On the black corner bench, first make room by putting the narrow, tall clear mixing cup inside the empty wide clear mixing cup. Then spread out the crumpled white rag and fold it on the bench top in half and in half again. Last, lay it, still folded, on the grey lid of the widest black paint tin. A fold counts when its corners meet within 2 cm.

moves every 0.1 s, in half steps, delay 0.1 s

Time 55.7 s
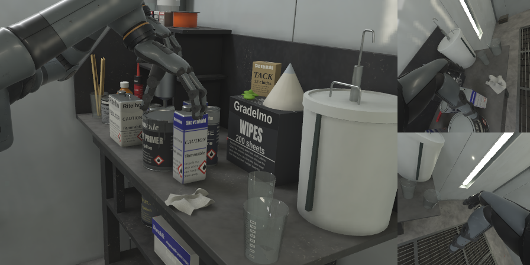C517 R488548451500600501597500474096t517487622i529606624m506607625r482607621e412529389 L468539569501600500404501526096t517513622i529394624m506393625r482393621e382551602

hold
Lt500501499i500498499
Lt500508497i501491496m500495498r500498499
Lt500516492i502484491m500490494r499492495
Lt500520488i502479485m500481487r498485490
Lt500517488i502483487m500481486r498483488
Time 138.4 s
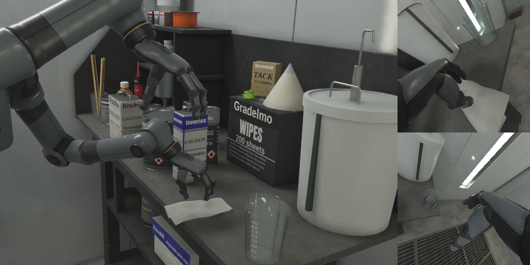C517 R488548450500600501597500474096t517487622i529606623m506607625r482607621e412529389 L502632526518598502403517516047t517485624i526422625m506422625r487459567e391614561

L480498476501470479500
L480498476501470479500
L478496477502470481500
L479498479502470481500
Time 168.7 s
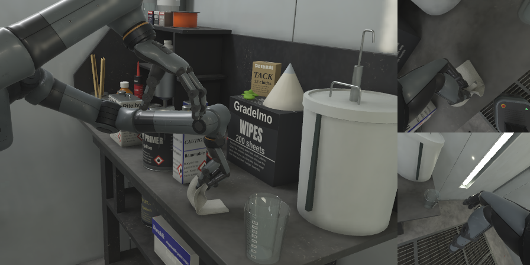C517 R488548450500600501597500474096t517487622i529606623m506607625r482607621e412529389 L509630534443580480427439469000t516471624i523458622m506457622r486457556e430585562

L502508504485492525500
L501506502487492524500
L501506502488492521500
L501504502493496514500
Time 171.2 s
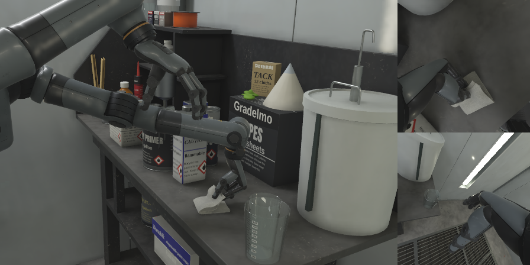C517 R488548451500600501597500474096t517487622i529606623m506607625r482607621e412529389 L521640539437575482428434479000t516470624i523457622m506457622r486457556e445573540

Lt502490497i501489502m500489501r500501505
Lt501500500i502482503m500482502r500501505
Lt501503501i502482502m500482503r500501506
Lt500507501i501485500m500487501r500501505
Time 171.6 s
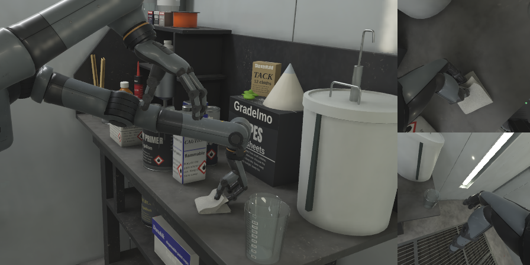C517 R488548450500600501597500474096t517487622i529606623m506607625r482607621e412529389 L522640538436575483427434481006t517466623i524444625m506443623r487459561e446572538

Lt500503501i501494500m500495501r500501504
Lt500501500i500499500
L500500500501500497500
L507490501507500488500r500500501
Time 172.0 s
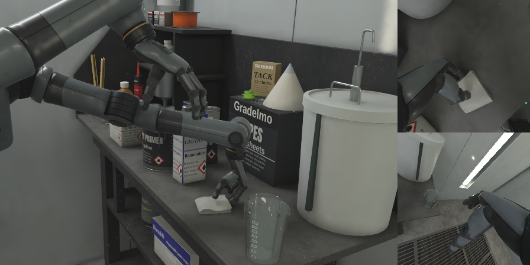C517 R488548450500600501597500474096t517487622i529606623m506607625r482607621e412529389 L522640538437576483427435481019t517471624i525435625m506436625r487460566e446572538

L513474505513500476500
L511464504517500470500
L502468504517496470500
L496476500515484475500
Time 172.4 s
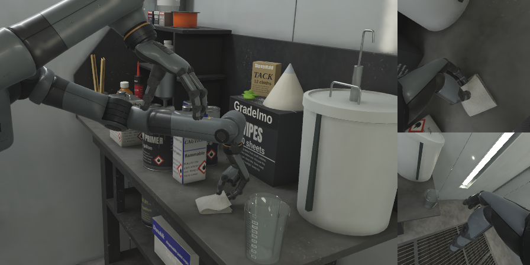C517 R488548451500600501597500474096t517487622i529606623m506607625r482607621e412529389 L525635539451587492417451474018t517470624i525436625m506435625r487460567e439579551

L493486499511474481500
L493490499508468485500m500501500
L492492502508468485500
L488492503510468484500
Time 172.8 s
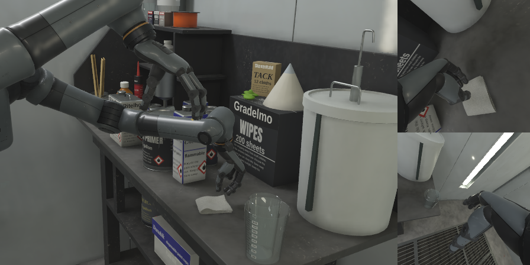C517 R488548450500600501597500474096t517487622i529606623m506607625r482607621e412529389 L524632539466594492418466454018t517470624i525436625m506436625r487460567e433584559

L485492501511468486500
L484492499511468486500
L486494498510468484500
L487494500508470485500
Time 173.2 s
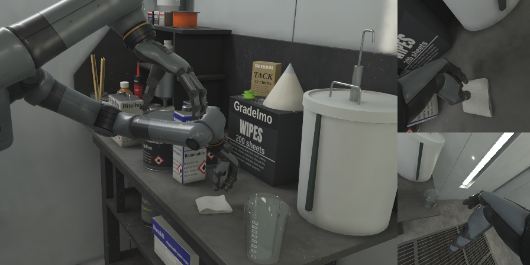C517 R488548450500600501597500474096t517487622i529606623m506607625r482607621e412529389 L521630539479598493428480434018t517470624i525436625m506436625r487460567e429588561

L487492500509468487500
L485494501511468486500
L484494499510468484500
L486494498511470486500
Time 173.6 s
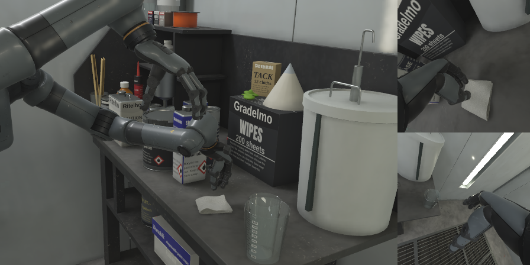C517 R488548450500600501597500474096t517487622i529606623m506607625r482607621e412529389 L519629540493600496444493417018t517470624i525436625m506436625r487460567e427591561

L486494498509472487500
L492496497505484493500
L497498499504494498500
hold
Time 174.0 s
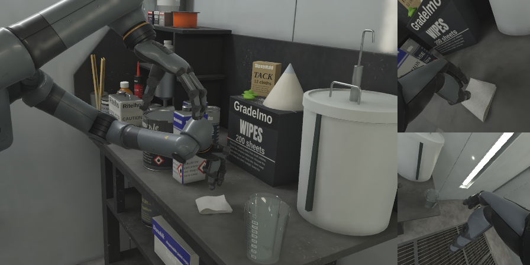C517 R488548450500600501597500474096t517487622i529606623m506607625r482607621e412529389 L517628539501600501458501409018t517470624i525436625m506436625r487460567e426593559

hold
L501508502t500497500i500504500m500504500
L502516504500498500500t500495500i499506500m500506500
L504518503t500495500i499506500m500506500
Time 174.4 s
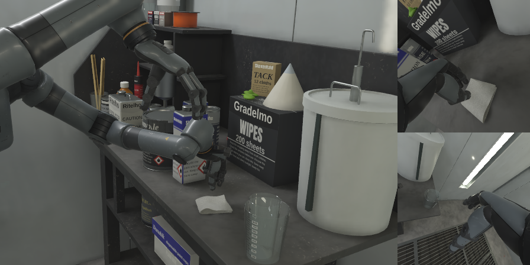C517 R488548450500600501597500474096t517487622i529606623m506607625r482607621e412529389 L517629540501600501459501409015t517469624i525437625m506438625r487460567e426593558

L504518503t500495500i499506500m500506500
L504518503500498500500t500495500i499506500m500506500
L503520501t500495500i499507500m500506500
L503518501t500495500m500504499
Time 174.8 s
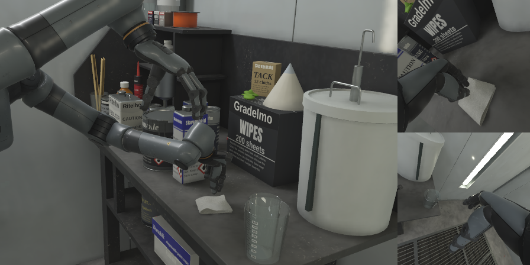C517 R488548450500600501597500474096t517487622i529606623m506607625r482607621e412529389 L518633540500600501460501408001t517463624i524445625m506446625r487460567e426594557

L504518503500498500500i500503499
L504518503t501491497i499506497m500505497r500500499
L504518503500498500500t502483493i499509496m500508496r500500497
L503526501t501491497i500503498m500503499
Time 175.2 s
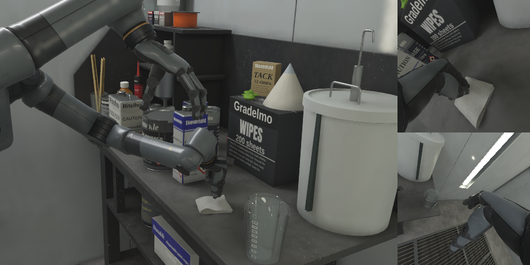C517 R488548450500600501597500474096t517487622i529606623m506607625r482607621e412529389 L518637541500600501461501408000t516460624i524450625m506450624r487460566e426595556

L500532500t501494498i500501499m500501500r500500497
L497532499t501498499i500499500m500499501r500500497
L497524499499502498500t502490497i500505498m500504499
L490516494500514500500t504476490i499512495m500511494r500499498
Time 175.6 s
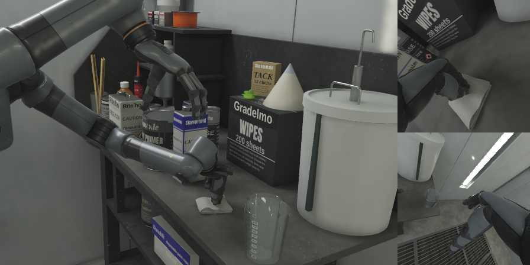C517 R488548450500600501597500474096t517487622i529606623m506607625r482607621e412529389 L519642541501600501462501408000t515460623i524451624m506451624r487460562e426596555

L482516491500528500500t507465481i499518491m500516490r500499498
L479516488499534503500t507464480i498519490m500516489r500499497e471504542
L478516486499536503500
L476516487499536503500m500515490r500499497
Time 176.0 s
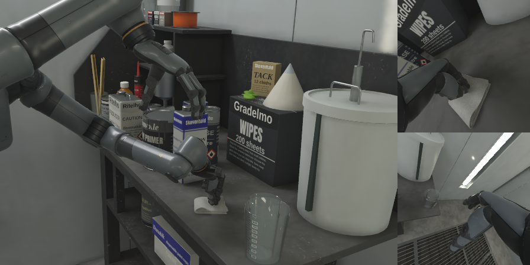C517 R488548450500600501597500474096t517487622i529606623m506607625r482607621e412529389 L516642539502600501445502417000t516456622i524450625m506453623r487459559e422597560

L475516485499536503500t507467481
L475516485500536504500i498521490r500499498
L475516485500536504500r500499499
L477516484498536505500
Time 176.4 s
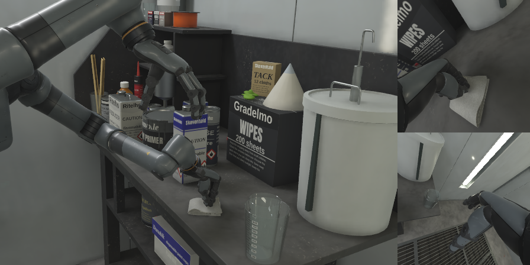C517 R488548450500600501597500474096t517487622i529606623m506607625r482607621e412529389 L512642536503600501425503434000t516456622i524450625m506453623r486458557e416596568

L477516484497536504500m500516490
L475516485499536503500
L475516485499538503500
L475516485500536504500e479482530
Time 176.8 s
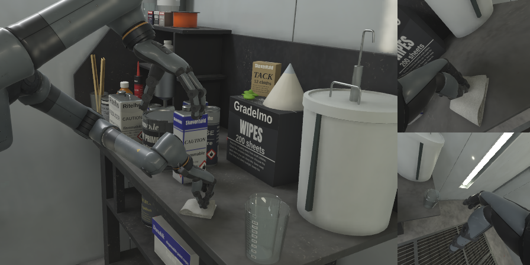C517 R488548450500600501597500474096t517487622i529606623m506607625r482607621e412529389 L508642533503600501410503456000t516456622i524450625m506453623r486457556e411595575

L475516485500536504500e482478528
L476516487500536504500
L476516487499536503500
L475516485499536503500
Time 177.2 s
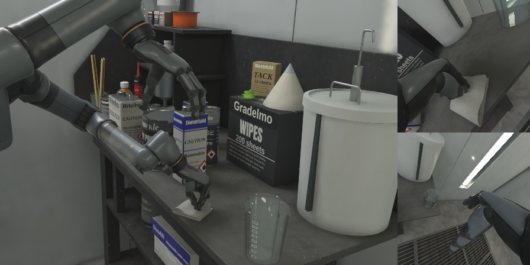C517 R488548450500600501597500474096t517487622i529606623m506607625r482607621e412529389 L503642530503600500402503481000t516456622i524450625m506453623r486457556e407590581

L475516485500536504500
L475516485500536504500
L476516487499536503500
L474516488499536503500
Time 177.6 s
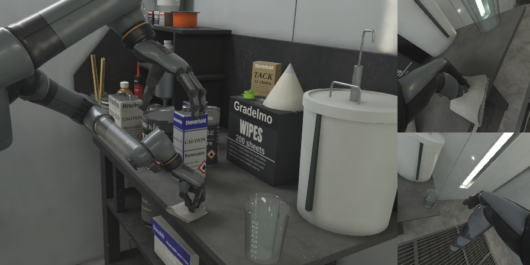C517 R488548450500600501597500474096t517487622i529606623m506607625r482607621e412529389 L499642527503600500400503508000t516456622i524451625m506453623r486457556e404586585

L477516489502532504500
L483516493502520504500
hold
hold
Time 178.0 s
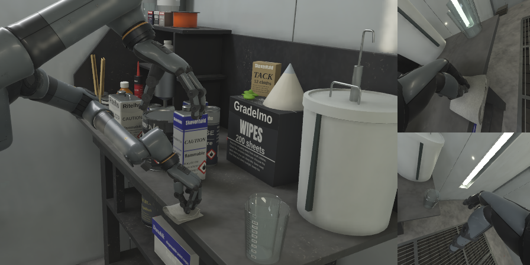C517 R488548450500600501597500474096t517487622i529606623m506607625r482607621e412529389 L496642525503600499403503526000t516456622i524451625m506453623r486457556e403581589

hold
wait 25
L493516499
L489512496
L490492498t505476488i499512495m500509494r500501502
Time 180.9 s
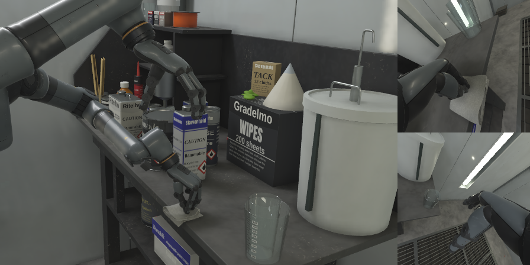C517 R488548450500600501597500474096t517487622i529606623m506607625r482607621e412529389 L496642524503600499403503526000t516456622i524451625m506453623r486457556e403581589

L494466501t503490497i500504498m500501498r500502506
L497446499t501507501i501492500m500489501r500501507
L493444495501498497500t501515501i501487500m500486501r500501506e504464513
L488462493502490490500t501520501i502483500m500482501r500501505e492492506
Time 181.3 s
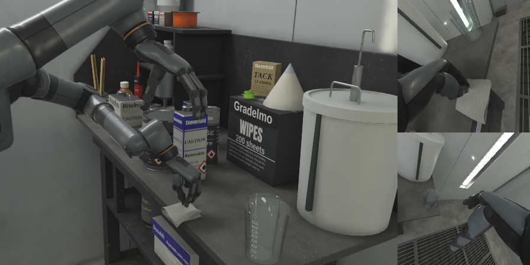C517 R488548450500600501597500474096t517487622i529606623m506607625r482607621e412529389 L495635524502600500403502525000t516458623i524446625m506447624r487459563e403577590

L487484491504480480500t500521501i502481500m500480501e479528497
L487496491503474474500t500518500i502483500m500482500
L484500490505472473500t500511500
L483502488505472473500
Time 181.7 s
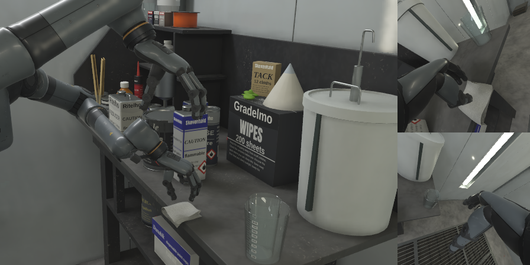C517 R488548450500600501597500474096t517487622i529606623m506607625r482607621e412529389 L492631522516599503402516511042t517482624i526424625m506424625r487460566e399580591

L482504486505472473500
L482504486504474471500
L482504484504474471500
L482504486505472473500
